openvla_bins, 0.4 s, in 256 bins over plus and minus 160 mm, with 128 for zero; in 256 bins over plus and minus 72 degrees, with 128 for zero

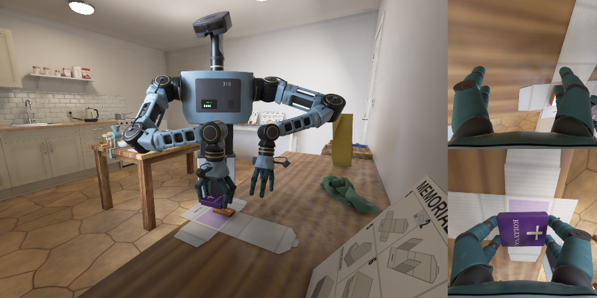R -27 164 654, 1 98 21, -88 -9 46, 70, tips 19 -42 131, 19 44 131, -19 44 131, -19 -42 131. L 147 157 768, -10 99 3, -46 -2 -89, 112, tips 19 66 131, 19 -66 131, -19 -66 131, -19 66 131. Base. Camera 377, 0 -98 -21

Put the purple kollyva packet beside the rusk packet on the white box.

128 128 128 128 128 128 125 128 128 128 128 128 128 128 128 128 128 128 128 128 128 128 128 128 128 255 128 128 128 128 128 128 128 128 128 128 128 128 137 143 122
